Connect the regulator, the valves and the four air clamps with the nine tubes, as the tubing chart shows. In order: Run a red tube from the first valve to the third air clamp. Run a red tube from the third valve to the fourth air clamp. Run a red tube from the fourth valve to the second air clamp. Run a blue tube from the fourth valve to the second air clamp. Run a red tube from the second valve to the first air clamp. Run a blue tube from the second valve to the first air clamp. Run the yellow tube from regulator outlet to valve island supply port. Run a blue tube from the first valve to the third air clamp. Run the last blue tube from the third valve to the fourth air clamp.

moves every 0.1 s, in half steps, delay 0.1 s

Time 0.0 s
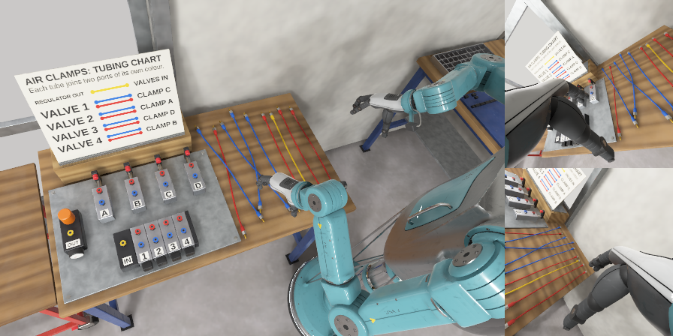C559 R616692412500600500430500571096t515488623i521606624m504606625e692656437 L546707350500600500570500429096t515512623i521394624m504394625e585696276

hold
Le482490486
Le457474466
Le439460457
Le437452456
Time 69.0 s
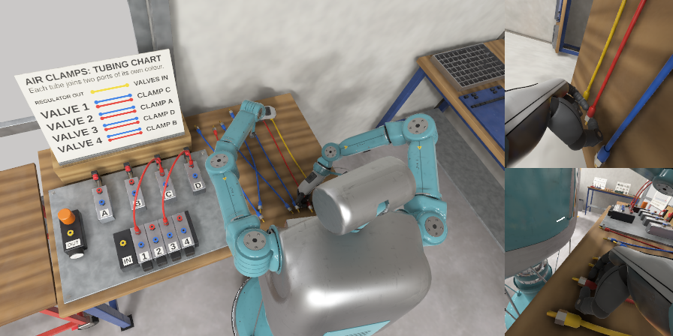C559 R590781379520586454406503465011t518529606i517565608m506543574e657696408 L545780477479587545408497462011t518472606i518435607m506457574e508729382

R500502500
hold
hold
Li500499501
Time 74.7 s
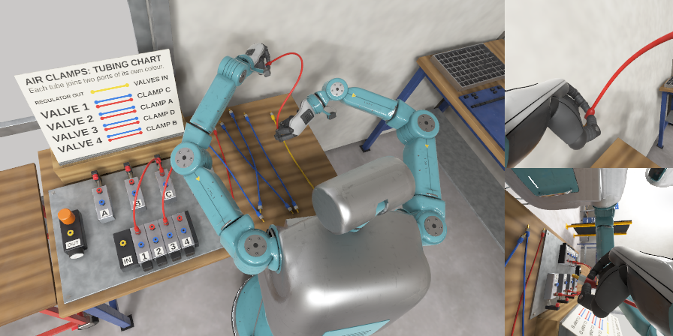C559 R547714412430571513466483407002t518535606i518558608m507545562e652691408 L541699469559576528503532405002t519465606i518442608m507455562e485705375

hold
Lt500493496
Ri501492495 B498502503
B492509514
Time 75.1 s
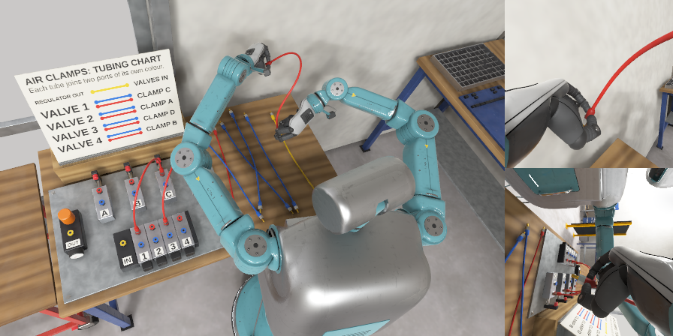C559 R547714412430571512466483407002t518535606i519558608m507545562e652691407 L540699469559576528503532405002t519466606i519442607m507455562e485705374

B482520530
B473529546
B466536558
B462540564
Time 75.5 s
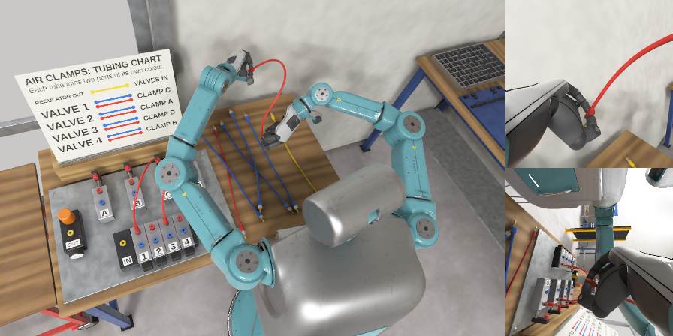C559 R523714392429571503479483404002t518535606i519558607m507545562e628691401 L509699448555576535515532407002t518466606i519442607m507455562e467705347

B460541566
B462539563
B467535556
B474528545
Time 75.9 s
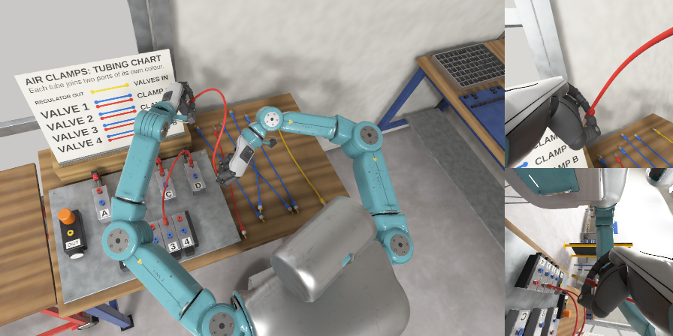C559 R496714361430571491496483401002t518535606i519558607m507545562e595691387 L473699413548575545531533411002t518466606i519443607m507455562e447705302

B483519531
B492508514
Lt501492497i501509494m500500501
hold
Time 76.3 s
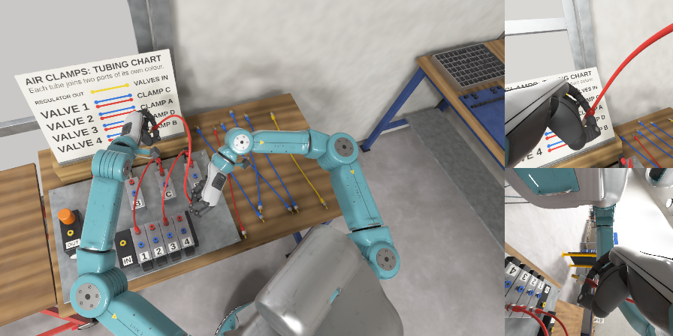C559 R486714345431571486503484401002t518535606i519558607m507545562e586691381 L459699396545575548538533413002t518466606i519443607m507455562e443705288

R501500503500498500500
hold
hold
hold
